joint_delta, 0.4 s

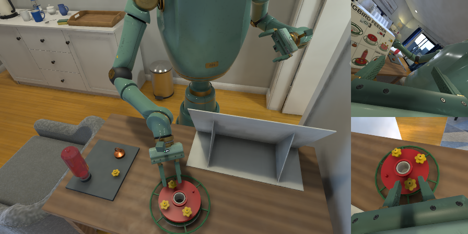R joints 22 32 -33 88 28 -59 -129, 557 -284 69, 69 -1 -73, 0 -100 1, 40. L joints -42 22 31 132 -78 93 -80, 206 221 306, 30 -95 8, -80 -20 57, 110. Torso joints 427. Base. Camera 925 -321 715, -71 13 -69, 23 97 -6

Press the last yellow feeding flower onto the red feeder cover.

R504522531589564395518504 L500500499499500500500500
